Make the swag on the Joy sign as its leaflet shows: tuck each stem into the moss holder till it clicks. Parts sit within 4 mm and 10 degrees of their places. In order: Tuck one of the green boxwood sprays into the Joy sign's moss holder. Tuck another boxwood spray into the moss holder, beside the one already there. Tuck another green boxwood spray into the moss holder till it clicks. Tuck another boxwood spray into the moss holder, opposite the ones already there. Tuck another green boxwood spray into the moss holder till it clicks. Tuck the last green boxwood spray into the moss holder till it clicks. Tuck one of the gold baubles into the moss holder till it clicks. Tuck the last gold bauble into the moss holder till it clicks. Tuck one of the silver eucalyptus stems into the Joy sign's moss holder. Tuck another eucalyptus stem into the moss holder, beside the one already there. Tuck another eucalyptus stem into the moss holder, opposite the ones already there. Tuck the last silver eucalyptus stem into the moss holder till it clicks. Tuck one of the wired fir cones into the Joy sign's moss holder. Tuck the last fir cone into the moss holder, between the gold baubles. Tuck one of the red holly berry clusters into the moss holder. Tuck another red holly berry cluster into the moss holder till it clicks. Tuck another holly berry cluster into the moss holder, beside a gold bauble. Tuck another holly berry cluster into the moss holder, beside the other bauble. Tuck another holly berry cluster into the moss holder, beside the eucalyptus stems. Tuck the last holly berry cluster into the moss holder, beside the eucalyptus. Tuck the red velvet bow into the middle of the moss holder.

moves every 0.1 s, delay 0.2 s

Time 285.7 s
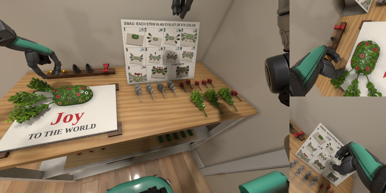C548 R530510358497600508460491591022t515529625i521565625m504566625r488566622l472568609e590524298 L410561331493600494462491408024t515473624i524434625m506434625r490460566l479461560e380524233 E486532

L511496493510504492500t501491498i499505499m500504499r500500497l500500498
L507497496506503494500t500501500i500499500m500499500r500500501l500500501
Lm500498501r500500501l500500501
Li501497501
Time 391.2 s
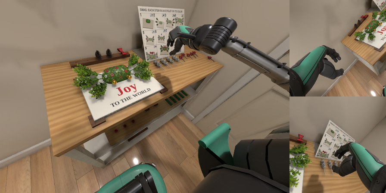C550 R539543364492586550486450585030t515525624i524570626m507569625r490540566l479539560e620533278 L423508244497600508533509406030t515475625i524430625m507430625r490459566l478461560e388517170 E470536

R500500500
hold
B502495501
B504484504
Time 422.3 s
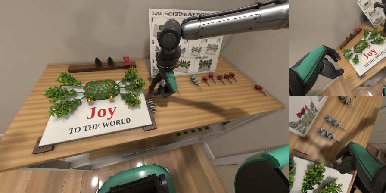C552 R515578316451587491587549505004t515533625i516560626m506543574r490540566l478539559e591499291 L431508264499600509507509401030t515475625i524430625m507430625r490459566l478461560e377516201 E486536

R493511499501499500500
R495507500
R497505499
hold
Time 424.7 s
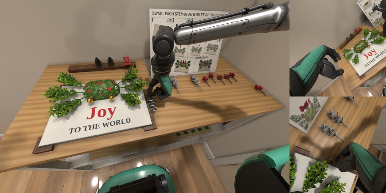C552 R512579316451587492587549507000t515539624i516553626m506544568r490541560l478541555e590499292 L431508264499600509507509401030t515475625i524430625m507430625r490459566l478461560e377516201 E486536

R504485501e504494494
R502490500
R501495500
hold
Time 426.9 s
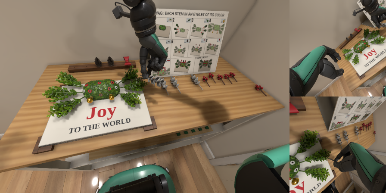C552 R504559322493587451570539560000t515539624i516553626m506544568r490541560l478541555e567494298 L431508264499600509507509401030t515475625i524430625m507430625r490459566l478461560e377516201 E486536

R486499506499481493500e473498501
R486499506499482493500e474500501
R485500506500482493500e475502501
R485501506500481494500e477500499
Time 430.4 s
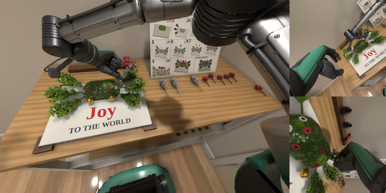C552 R478570329569572497478525594000t515539624i516553626m506544568r490541560l478541555e531502298 L431508264499600509507509401030t515475625i524430625m507430625r490459566l478461560e377516201 E486536

R497501498
R499501498
hold
hold
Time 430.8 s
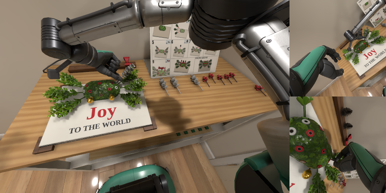C552 R477571329569573497478525594000t515539624i516553626m506544568r490541560l478541555e531504299 L431508264499600509507509401030t515475625i524430625m507430625r490459566l478461560e377516201 E486536

R500500500
hold
hold
R497502498t500508498i501492497m500500499r499501499l500500499
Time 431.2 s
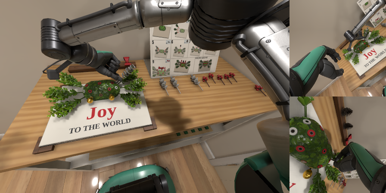C552 R477571329569573497478525594000t515539624i516553626m506544568r490541560l478541555e531504299 L431508264499600509507509401030t515475625i524430625m507430625r490459566l478461560e377516201 E486536

R495504497t501508498m500500498r499501498l500500498e496507501
R495504497i502491497m500500497r500501497e496509502
R496503498l500501498e499510503
R497502498e498510503
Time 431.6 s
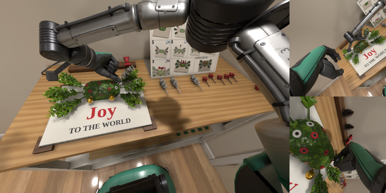C552 R475572328569573497478525594000t515539625i517553625m507544565r490542558l478541553e530507299 L431508264499600509507509401030t515475625i524430625m507430625r490459566l478461560e377516201 E486536

R498503498e499510503
hold
hold
hold
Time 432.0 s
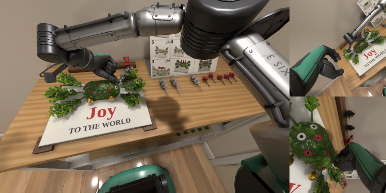C551 R474573328569573497478525594000t514539624i517553625m507544565r490542557l478542552e530510300 L431508264499600509507509401030t515475625i524430625m507430625r490459566l478461560e377516201 E486536

hold
R500501499500500500500
Rt504508497i501492497m500501499r499500499
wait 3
R501500500t502506498i500494498e502503502
Rt501502499i500498499e502506503
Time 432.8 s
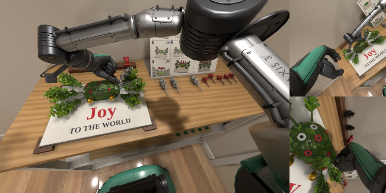C552 R474573328569573497478525594000t514539624i517553625m507545564r489542557l478542552e529510300 L431508264499600509507509401030t515475625i524430625m507430625r490459566l478461560e377516201 E486536

Rt500499500i500501500
Rt500499500i501501500
Rt500499500i500502500
Rt500498500i500503500
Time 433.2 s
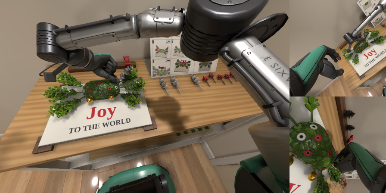C552 R475572327569573497478525594000t514537624i517554626m507545564r489542557l478542552e530511301 L431508264499600509507509401030t515475625i524430625m507430625r490459566l478461560e377516201 E486536

Rt500496500i499504500
Rt500497500i499504500m500500501r500500501l500500501
Rt501499500i499503500m500499505r500500502
Rt501500500m500500504r500498506l501498503
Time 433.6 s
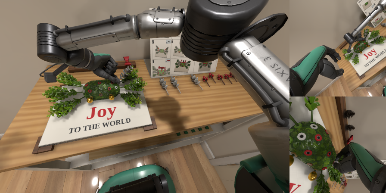C552 R475573327569573497478525594003t514534624i516558625m507545564r489542557l478542552e530511301 L431508264499600509507509401030t515475625i524430625m507430625r490459566l478461560e377516201 E486536

R499498500m500499506r500499504l501499503 L500500501
R493492500m500500504r500500504l501497504e494501498 L498502508500501500500
R488483500t500497500i499503500m500500502r500501503l501499503e491505498 L496504517500503500500
R491470501500498501500t500494500i499506500m500500502r500500502l501499503e498499499 L493508528500507500500
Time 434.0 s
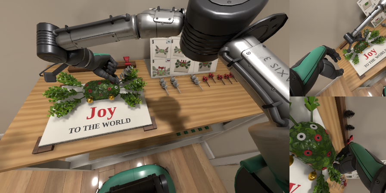C552 R474571328569573497478525594003t515534624i516560625m507544571r490541562l478540556e529511300 L430508265499600509506509401030t515475625i524430625m507430625r490459566l478461560e377516202 E486536

R501460502500496502500r500500502e511484499 L491513536500512500500
R519459503500492506500l500500502e536477505 L490516543500515500500
R535467503498488510500i500501500m500500502r500499501e561481510 L489518546500517500500
R545479504497485512500r500499501e575489509 L490520549501518500500
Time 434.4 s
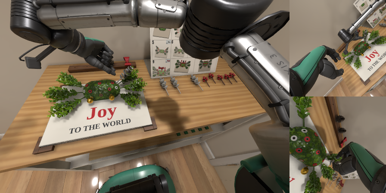C552 R476556329564577503469523592011t515528624i515565625m507544573r490541565l479539559e535506301 L426514282501600508488508401030t515475625i524430625m507430625r490459566l478461560e377518204 E486536

R548486505497484512500 L489519550501518500500
R548492504496484512500m499499501 L489518547501517500500
R548495504495484511500 L489517543501515500500
R549497505495484511500 L491515536501511500500
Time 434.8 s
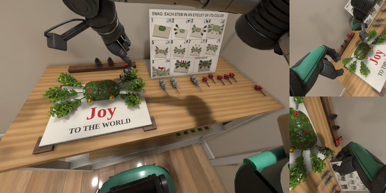C552 R492551331550586511447520583012t515528624i515565625m506544574r490540566l478539560e567505303 L422521300503600507466508406030t515475625i524430625m507430625r490459566l478461560e376519212 E486536

R549498506494484511500 L494511527501506500500
R549498505493484511500e565520469 L497505515
R549498505493485510500
R549499506492485510500
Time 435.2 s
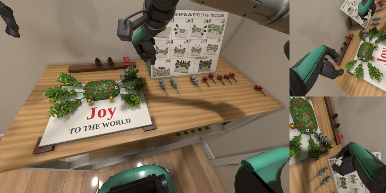C552 R512550334533594514427516566011t515528624i515565625m506543575r490540566l478539560e596514294 L419526311504600507457508410030t515475625i524430625m507430625r490459566l478461560e377519219 E486536

R549500507492484510500
R548499507491484509500
R548499507491484508500
R548500508490484508500
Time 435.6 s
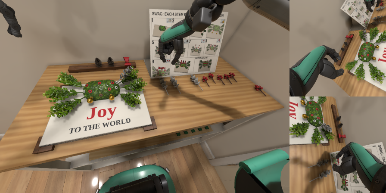C552 R534550336515599507410511543011t515528624i515565625m506543575r490540566l478539560e613522279 L418526311504600508457509410030t515475625i524430625m507430625r490459566l478461560e377519219 E486536

R548502508490484507500
R548504507490484506500
R547506507489484505500
R545510507489484504500
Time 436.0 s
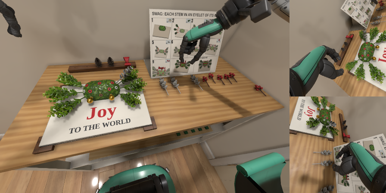C552 R551551339506600496403506523011t515528624i515565625m506543575r490540566l478539560e618525273 L418526311504600508457509410030t515475625i524430625m507430625r490459566l478461560e377519219 E486536

R543516507489484504500e493500512
R538526506488484503500e490501515
R532535505489485502500
R523541503492489500500
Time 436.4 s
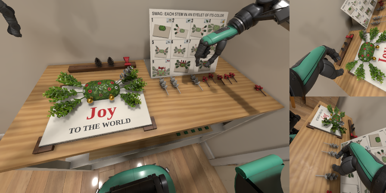C552 R569557341501598481400501499011t515528624i515565625m506543575r490540566l478539560e616526277 L418526311504600508457509410030t515475625i524430625m507430625r490459566l478461560e377519219 E486536

R516540500495494500500
R509532497498497499500
R504523496
R501511497
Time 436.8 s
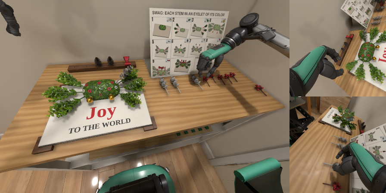C552 R576573341503596472401499488011t515528624i515565625m506543575r490540566l478539560e614530280 L419525311504600508457509410030t515475625i524430625m507430625r490459566l478461560e377519218 E486536

hold
R500500500
hold
hold
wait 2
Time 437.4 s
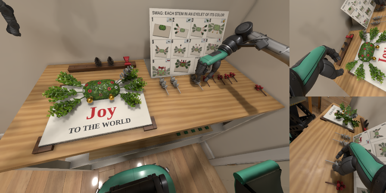C552 R577576341503596473401500488011t515528624i515565625m506543575r490540566l478539560e614530279 L419526311504600508457509410030t515475625i524430625m507430625r490459566l478461560e377519219 E486536

hold
L501499499
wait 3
R499505498
R499511496
R500515495
R500514495
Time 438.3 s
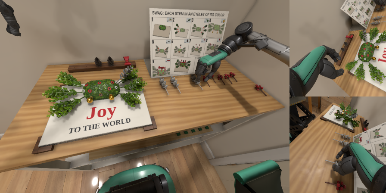C552 R576578340504596473401500488011t515528624i515565625m506543575r490540566l478539560e615531279 L419525311504600508457509410030t515475625i524430625m507430625r490459566l478461560e377519219 E486536

R500512496
R500509498
R500507499
R500505500
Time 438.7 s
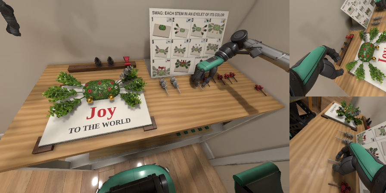C552 R576583339503596473401500488011t515528624i515565625m506543575r490540566l478539560e615532278 L419525311504600508457509410030t515475625i524430625m507430625r490459566l478461560e377519219 E486536

hold
hold
hold
hold
hold
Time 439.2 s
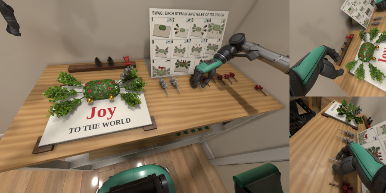C552 R576584339503596473401500488011t515528624i515565625m506543575r490540566l478539560e615533278 L419525311504600508457509410030t515475625i524430625m507430625r490459566l478461560e377519219 E486536

R500497500
R500494500t500502500i500497500
Rt500504500i500495500
Ri500495500
R500499499t500504500i500494500
Rt500503500i501495500
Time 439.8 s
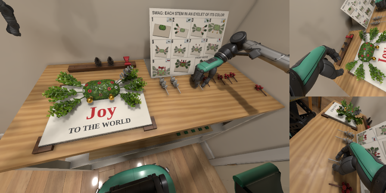C552 R576583339503596473401500488007t515531624i515562626m506543575r490540566l478539560e615532278 L419525311504600508457509410030t515475625i524430625m507430625r490459566l478461560e377519219 E486536

Rt500503500i501494500
Rt500504500i501494500
Ri501494499
Rt500504500i500496499
